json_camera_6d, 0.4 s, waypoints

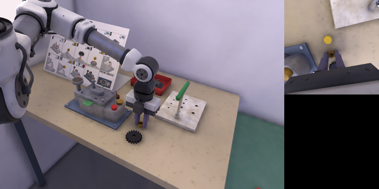R -4 105 713, -7 81 58, 88 32 -34, 21. Base. Camera 517, 7 -81 -58
{"arm": {"position": [-0.004, 0.105, 0.713], "rotation": [0.461, -0.487, 0.742, 0.885, 0.319, -0.340], "gripper": 0.021}, "base": [0.000, 0.000, 0.000]}

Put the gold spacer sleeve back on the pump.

{"arm": {"position": [-0.013, 0.043, 0.676], "rotation": [0.461, -0.486, 0.742, 0.885, 0.319, -0.340], "gripper": 0.015}, "base": [0.000, 0.000, 0.000]}
